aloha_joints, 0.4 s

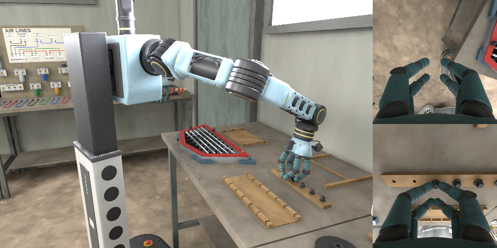R joints 39 79 -63 78 -89 80 -74, 353 -519 36, -24 9 -97, -34 -94 0, 8, tips 18 -10 131, 19 14 131, -19 5 130, -19 -7 131. L joints 79 79 -86 120 -95 85 -49, 398 321 163, 0 0 -100, 0 -100 0, 20, tips 19 18 131, 19 -18 131, -19 -18 131, -19 18 131. Torso joints 739. Base. Camera -405 -937 467, 59 76 -29, 79 -62 -2
[1.383, 1.375, -1.507, 2.090, -1.662, 1.484, -0.854, 0.18, 0.019, 0.018, 0.131, 0.019, -0.018, 0.131, -0.019, -0.018, 0.131, -0.019, 0.018, 0.131, 0.686, 1.380, -1.097, 1.367, -1.561, 1.398, -1.284, 0.07, 0.018, -0.010, 0.131, 0.019, 0.014, 0.131, -0.019, 0.005, 0.130, -0.019, -0.007, 0.131, 0.739, 0.000, 0.000, 0.000]

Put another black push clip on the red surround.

[1.383, 1.376, -1.507, 2.090, -1.662, 1.484, -0.854, 0.18, 0.018, 0.019, 0.131, 0.019, -0.019, 0.131, -0.019, -0.018, 0.131, -0.019, 0.019, 0.131, 0.723, 1.476, -1.055, 1.540, -1.533, 1.479, -1.191, 0.00, 0.018, -0.003, 0.128, 0.019, 0.002, 0.126, -0.019, -0.006, 0.125, -0.019, 0.004, 0.125, 0.738, 0.000, 0.000, 0.000]
